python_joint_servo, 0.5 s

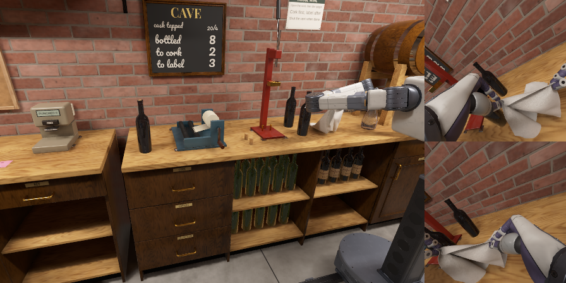R joints 58 46 -74 119 18 -36 124, 545 0 1073, 15 88 -46, 99 -14 4, 0, tips 15 42 126, 16 54 126, 7 45 62, -10 43 56, -22 42 51. L joints 74 37 -73 134 24 -115 88, 508 137 1125, 36 11 -93, -89 -27 -37, 0, tips 14 -38 125, 17 -51 126, 6 -45 63, -10 -43 56, -22 -42 51. Torso joints 760. Base. Camera -735 1271 1480, 89 -23 -39, -24 -97 1
right.servo_j([1.004, 0.804, -1.287, 2.084, 0.314, -0.636, 2.162])
right.gripper.move(0.000)
right.move_thumb(0.015, 0.042, 0.126)
right.move_index(0.016, 0.054, 0.126)
right.move_middle(0.007, 0.045, 0.062)
right.move_ring(-0.010, 0.043, 0.056)
right.move_little(-0.022, 0.042, 0.051)
left.servo_j([1.297, 0.641, -1.267, 2.330, 0.420, -2.010, 1.537])
left.gripper.move(0.000)
left.move_thumb(0.014, -0.038, 0.125)
left.move_index(0.017, -0.051, 0.126)
left.move_middle(0.006, -0.045, 0.063)
left.move_ring(-0.010, -0.043, 0.056)
left.move_little(-0.022, -0.042, 0.051)
torso.move(0.760)
base.move(0.000, 0.000, 0.000)

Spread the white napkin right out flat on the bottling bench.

right.servo_j([0.904, 0.781, -1.278, 2.154, 0.193, -0.695, 2.209])
right.move_thumb(0.017, 0.058, 0.120)
right.move_index(0.019, 0.037, 0.120)
right.move_middle(0.007, 0.045, 0.063)
right.move_little(-0.021, 0.042, 0.051)
left.servo_j([1.452, 0.717, -1.472, 2.442, 0.552, -2.006, 1.766])
left.move_thumb(0.016, -0.053, 0.121)
left.move_index(0.019, -0.040, 0.122)
left.move_middle(0.006, -0.044, 0.063)
torso.move(0.758)
